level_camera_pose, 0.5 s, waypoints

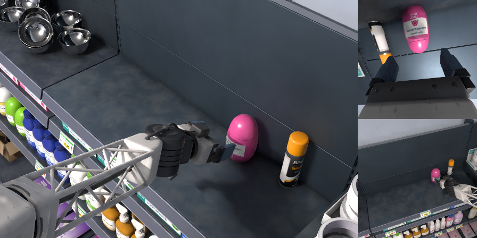R 103 822 833, 67 42 61, -68 0 74, 94. Camera 956, 1 67 74, 100 -2 0
R526705458567542561432500574094

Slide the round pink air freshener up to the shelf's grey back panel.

R522704455567542561433500574094
